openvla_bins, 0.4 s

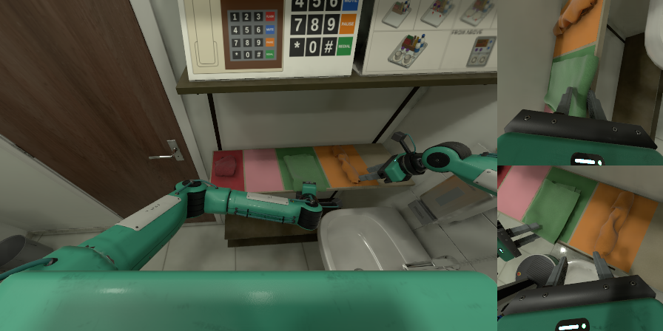R 443 31 619, -31 26 91, 78 -48 40, 50. L 254 95 705, 32 -28 90, 4 96 28, 30. Base. Head 0 50. Camera 1628, 0 -64 -77

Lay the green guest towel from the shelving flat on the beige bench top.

128 128 128 128 128 128 117 128 129 127 128 127 128 32 128 128 128 128 128
